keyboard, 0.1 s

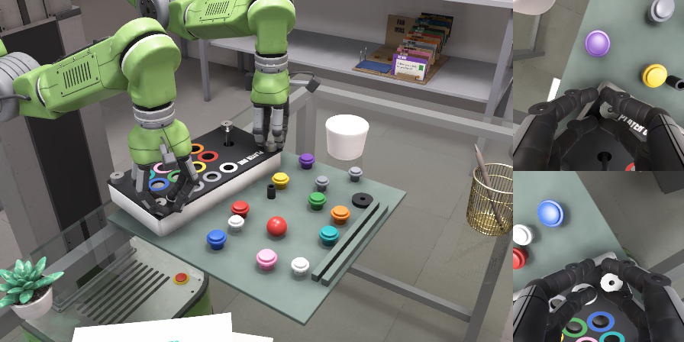R -158 483 650, 0 100 0, -92 0 -38, 6, tips 18 -11 146, 18 11 146, -18 12 147, -18 -10 146. L 19 484 850, 0 100 0, -22 0 -97, 1, tips 19 9 146, 18 -8 146, -18 -8 146, -18 9 146. Base. Camera 551, -1 55 84, 100 2 0

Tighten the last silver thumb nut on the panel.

R> d5 s2 x1 L> d1 w2 z3 thumb 0 1 1 ring 0 1 0
